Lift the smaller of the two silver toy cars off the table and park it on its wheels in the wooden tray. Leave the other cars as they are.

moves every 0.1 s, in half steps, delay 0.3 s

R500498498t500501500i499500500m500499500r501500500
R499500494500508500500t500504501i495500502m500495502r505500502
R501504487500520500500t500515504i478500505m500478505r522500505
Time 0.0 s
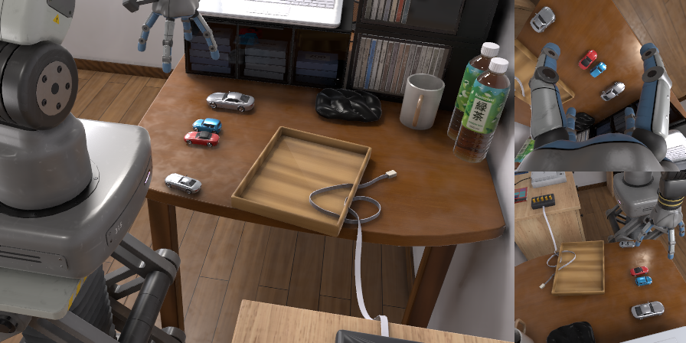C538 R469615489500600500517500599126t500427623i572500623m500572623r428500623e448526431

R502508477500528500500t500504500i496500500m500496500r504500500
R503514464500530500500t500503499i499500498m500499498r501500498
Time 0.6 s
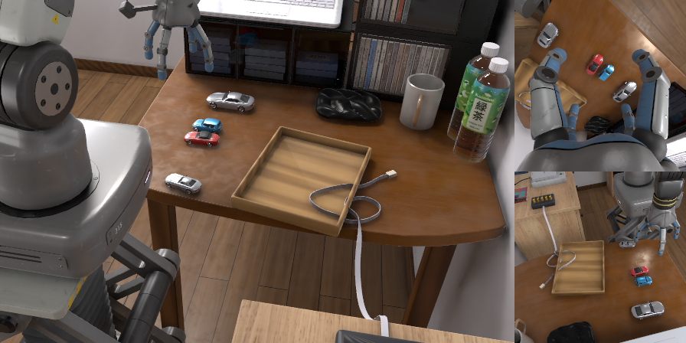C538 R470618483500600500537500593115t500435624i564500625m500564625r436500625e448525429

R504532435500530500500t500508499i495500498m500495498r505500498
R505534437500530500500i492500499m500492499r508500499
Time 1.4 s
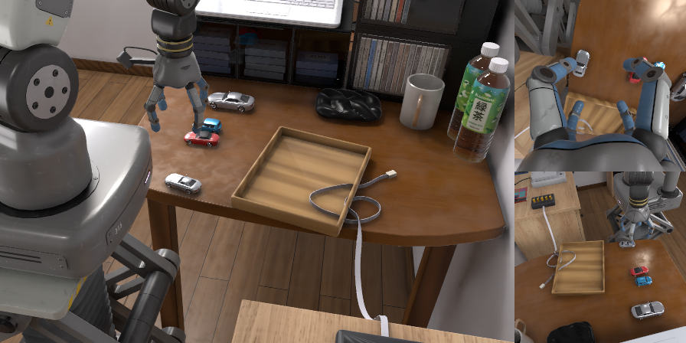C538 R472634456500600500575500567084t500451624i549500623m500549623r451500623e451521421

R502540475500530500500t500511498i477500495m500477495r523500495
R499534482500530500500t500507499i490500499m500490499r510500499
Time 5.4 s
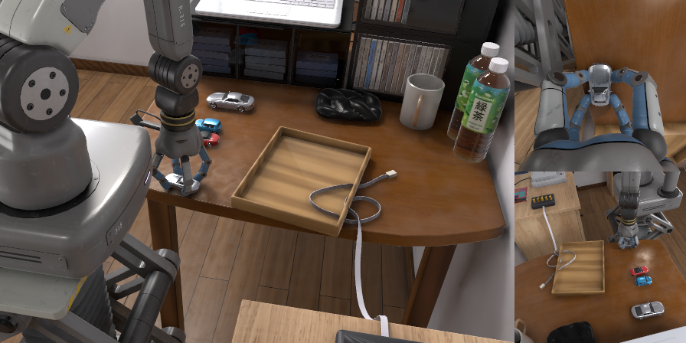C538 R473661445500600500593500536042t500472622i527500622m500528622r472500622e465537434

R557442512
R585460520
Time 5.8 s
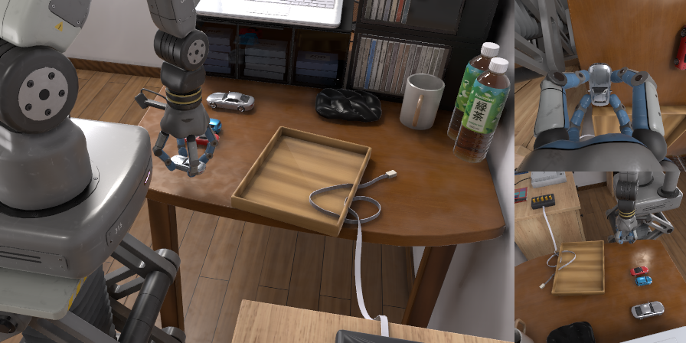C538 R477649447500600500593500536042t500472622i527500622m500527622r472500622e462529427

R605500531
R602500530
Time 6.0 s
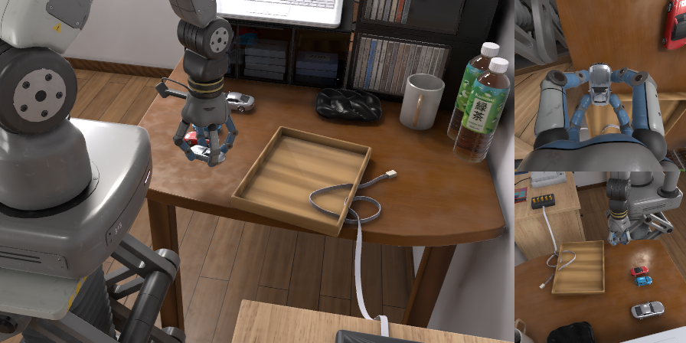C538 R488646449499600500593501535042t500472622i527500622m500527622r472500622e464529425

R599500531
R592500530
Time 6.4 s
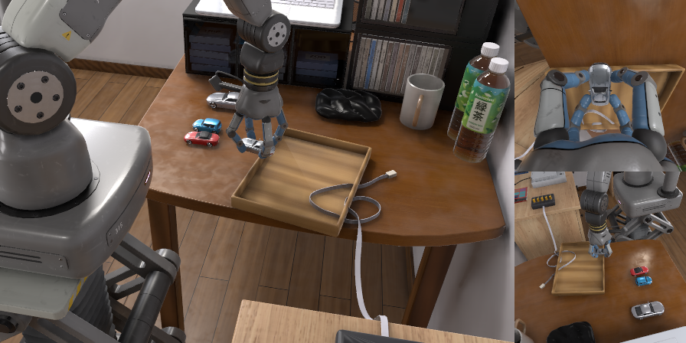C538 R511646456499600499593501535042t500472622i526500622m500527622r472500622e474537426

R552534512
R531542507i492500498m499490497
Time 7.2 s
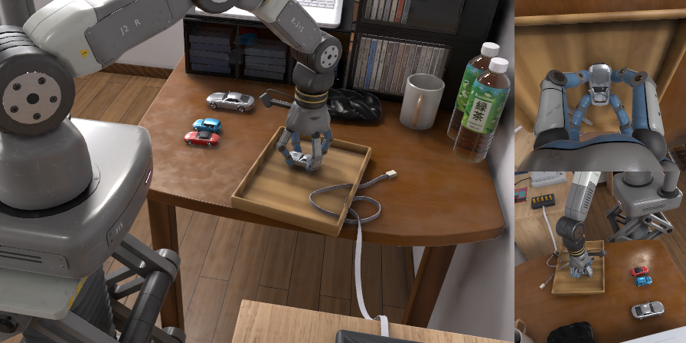C538 R531659462500600500593501535042t500472622i527500622m500527622r472500622e487559430

Rm498490497r510500497
Rm498490497
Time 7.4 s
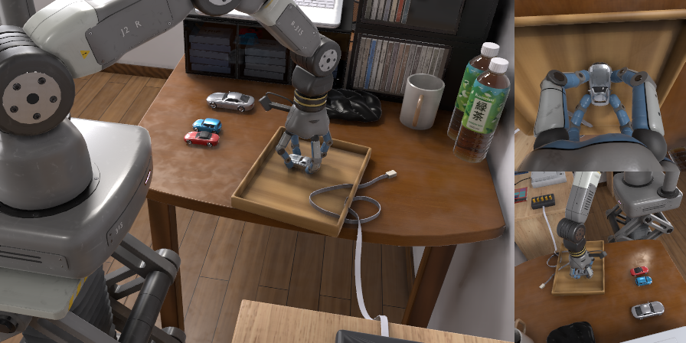C538 R531660462500600500593500536042t500472622i526500622m500527622r472500622e487560430

Rt500504499i494500498m499492498r508500498
Rt500502499i498500499m499497499r503500499
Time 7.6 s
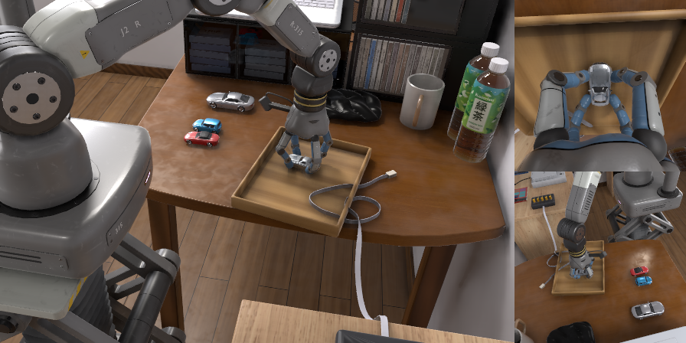C538 R531660462500600500593500536042t500472622i526500622m500527622r472500622e487560430

Rt500499500i501500500m500501500r499500500
Rt500497500i503500500m500503500r497500500
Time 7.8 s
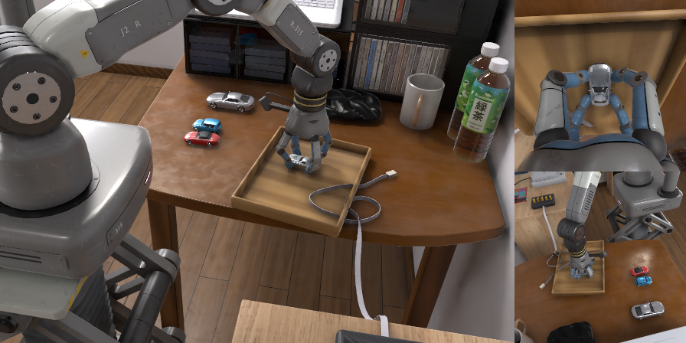C538 R531660462500600500593500536042t500472622i526500622m500527622r472500622e487560430

Rt500495500i505500500m500505500r495500500
Rt500487501i514500501m500512501r488500501
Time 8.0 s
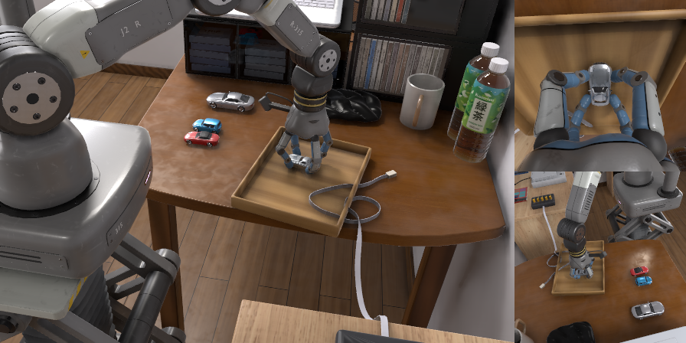C538 R531660462500600500593500536043t500472622i527500622m500528622r472500622e487560430

Rt500487501i514500501m500512501r488500501
Rt500492501i510500501m500509501r491500501
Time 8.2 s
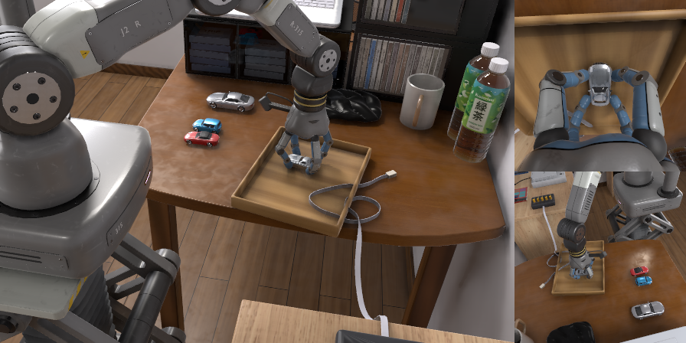C538 R531660462500600500593500536046t500470622i529500622m500530622r470500622e487560430

Ri504500500r496500500
hold
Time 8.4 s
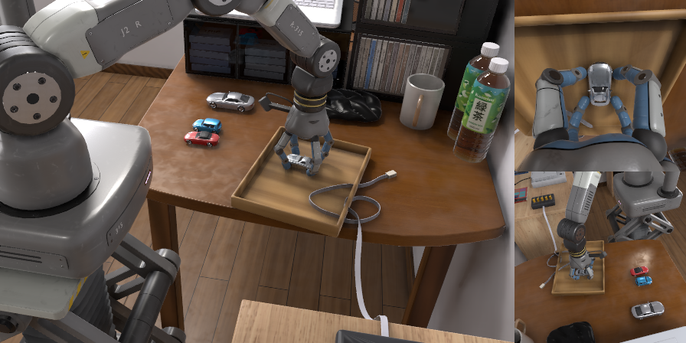C538 R531660462500600500593500536059t500463623i535500623m500535623r464500623e487560430

hold
R498496500
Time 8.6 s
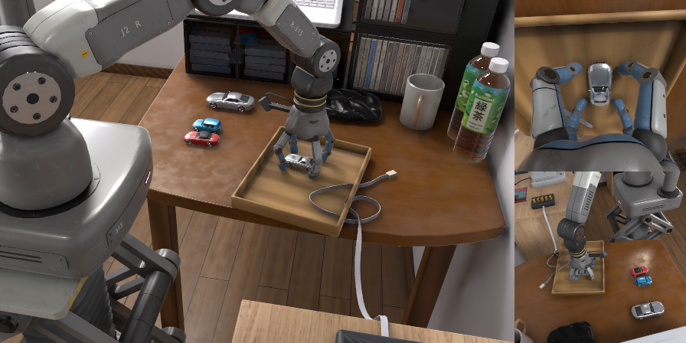C538 R531660462500600500593500536070t500458623i541500623m500541623r459500623e487560430

R498494500
R498490499
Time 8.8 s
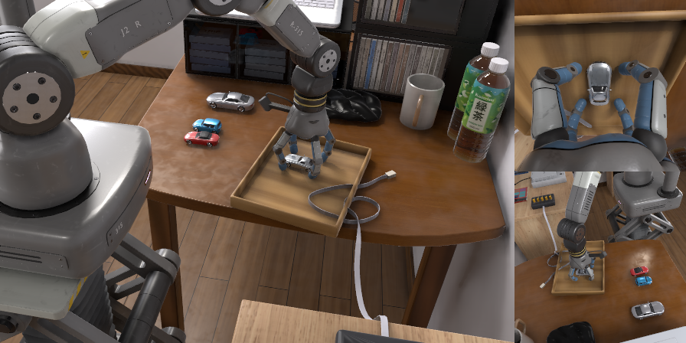C538 R531660462500600500593500536070t500458623i542500623m500541623r458500623e487560430

R497482497
R497464497
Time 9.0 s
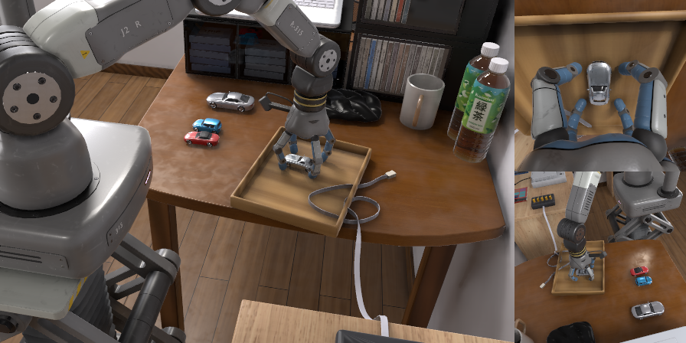C538 R531660462500600500593500536070t500458623i542500623m500541623r458500623e487560430

R497448497
R494432493
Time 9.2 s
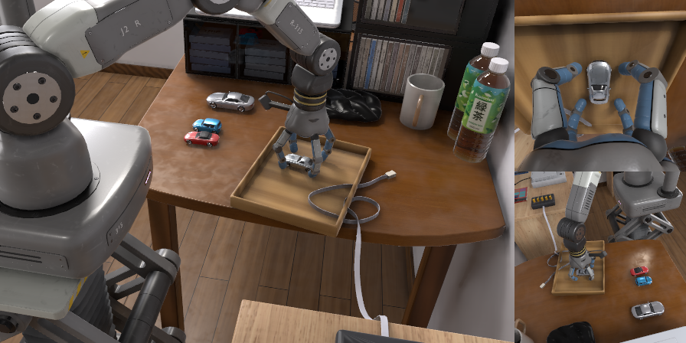C538 R531659462500600500593500536070t500458623i542500623m500541623r458500623e487560430

R489418490
R480416485
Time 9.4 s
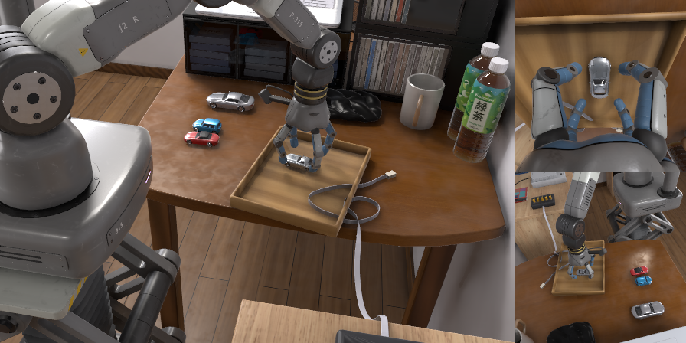C538 R531654462500600500593500536070t500458623i542500623m500541623r458500623e486557430

R474422480
R475444482
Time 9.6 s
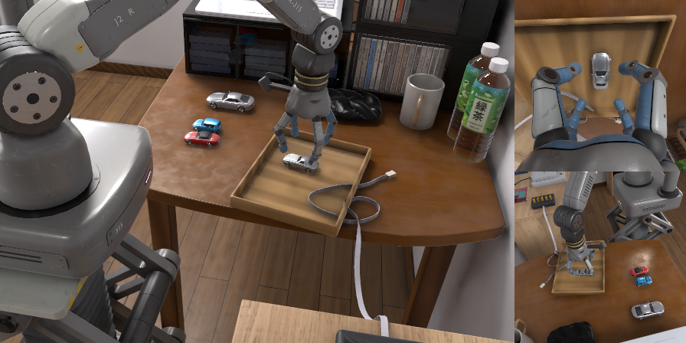C538 R530647461500600500593500536070t500458623i542500623m500542623r458500623e485553428

R481468488
R490484494
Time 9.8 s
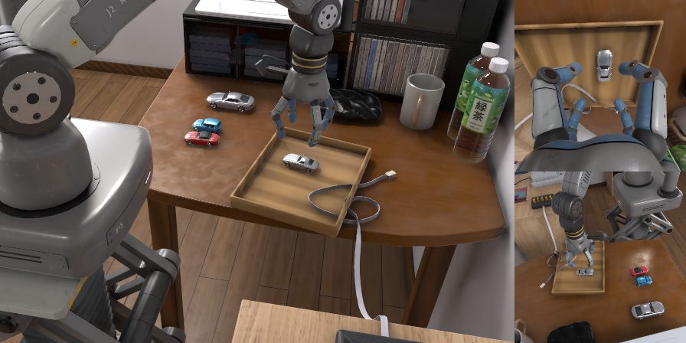C538 R528638460500600500593500536070t500458623i542500623m500542623r458500623e482546426

R495494497
hold
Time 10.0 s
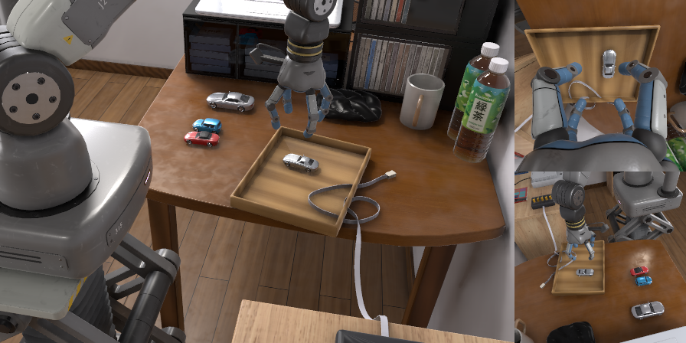C538 R526633458500600500593500536070t500458623i542500623m500542623r458500623e479540424

hold
hold
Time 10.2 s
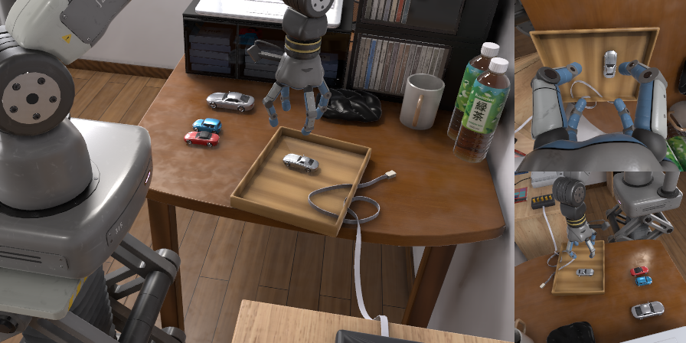C538 R525632458500600500593500536070t500458623i542500623m500542623r458500623e478538423

hold
hold
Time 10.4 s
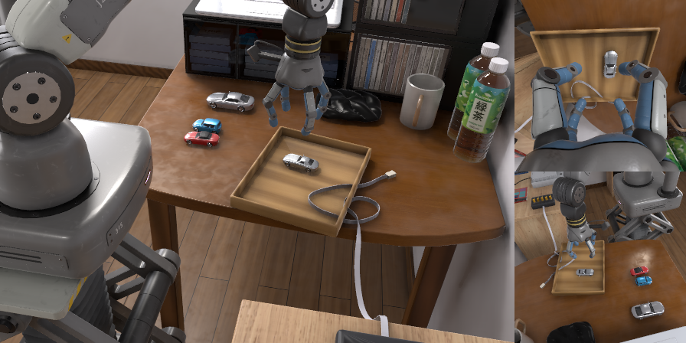C538 R525632458500600500593500536070t500458623i542500623m500542623r458500623e478538423

hold
hold
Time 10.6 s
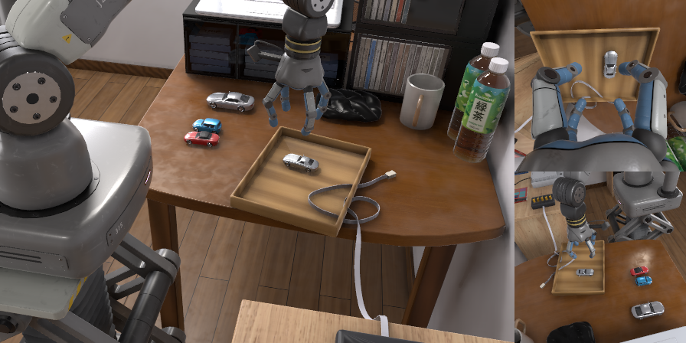C538 R525632458500600500593500536070t500458623i542500623m500542623r458500623e478539423

hold
hold
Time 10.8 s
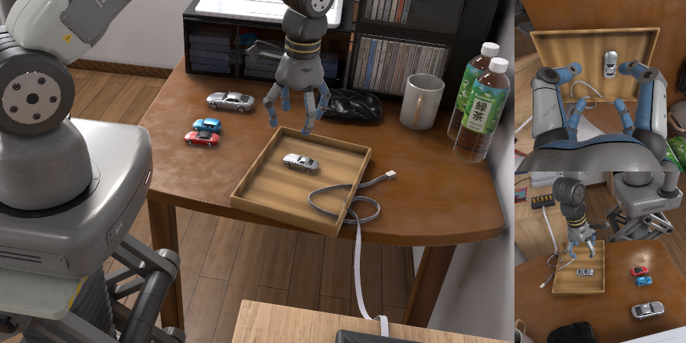C538 R525632458500600500593500536070t500458623i542500623m500542623r458500623e478539423

hold
hold
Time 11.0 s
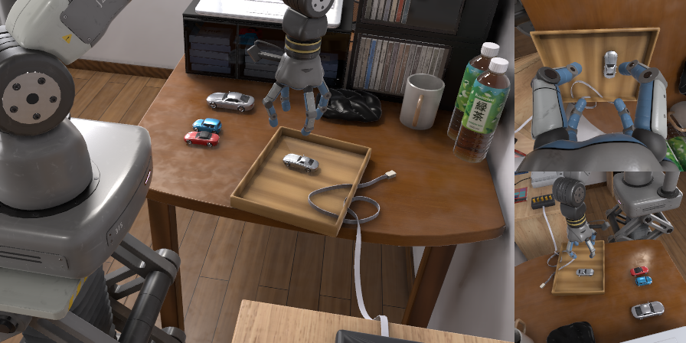C538 R525632458500600500593500536070t500458623i542500623m500542623r458500623e478539423

done
